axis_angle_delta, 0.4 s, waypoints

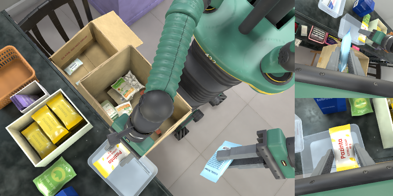R 717 54 1139, 49 4 -87, 9 -100 0, 55. L 520 246 1268, 56 -38 -74, 7 -86 50, 21. Base. Camera 709 92 1816, -25 -16 -96, -75 65 9

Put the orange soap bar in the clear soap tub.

right position: 0.0 0.0 -3.6; rotation: 0.32 -0.36 0.88 1.4; gripper: 4.5
left position: 0.0 0.0 0.0; gripper: 0.0
base: 0.0 0.0 0.0
